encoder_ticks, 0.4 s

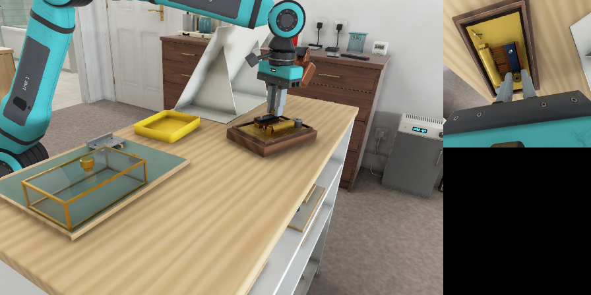R joints -18 21 80 0 79 -46, 827 243 73, 0 -1 -100, -90 44 0, 18. Camera 1044 -549 334, -38 82 -42, 90 44 5
1846,2285,2958,2043,2948,1525,18

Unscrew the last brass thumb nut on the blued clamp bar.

1846,2285,2958,2045,2943,833,12
